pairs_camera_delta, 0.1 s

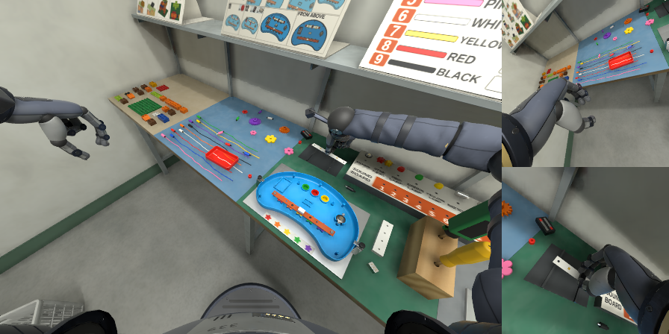R 308 -65 676, 0 65 76, 68 -56 48, 9, tips 15 33 124, 23 57 125, 7 57 125, -10 40 61, -21 40 56. L -361 -46 392, 0 66 75, -25 73 -64, 31, tips 15 -23 125, 24 -69 126, 6 -70 126, -10 -41 65, -22 -39 59. Base. Head 0 49. Camera 533, 0 -66 -75

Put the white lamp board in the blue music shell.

R: position x=-26 y=+31 z=-38 rotation rx=-0.3 ry=-0.1 rz=-0.1 grip=-9 thumb thumb_x=+0 thumb_y=+6 thumb_z=-2 index index_x=-1 index_y=-4 index_z=-2 middle middle_x=+0 middle_y=-3 middle_z=-1 ring ring_x=+0 ring_y=+0 ring_z=-2 little little_x=+1 little_y=+1 little_z=-1 | L: position x=+0 y=+0 z=+0 grip=-1 thumb thumb_x=+0 thumb_y=+0 thumb_z=+0 middle middle_x=+0 middle_y=+0 middle_z=+0 ring ring_x=+0 ring_y=+0 ring_z=-1 little little_x=+0 little_y=+0 little_z=+0 | base forward=+0 left=+0 turn_left=+0.0 | head pan=+0.1 tilt=-0.2
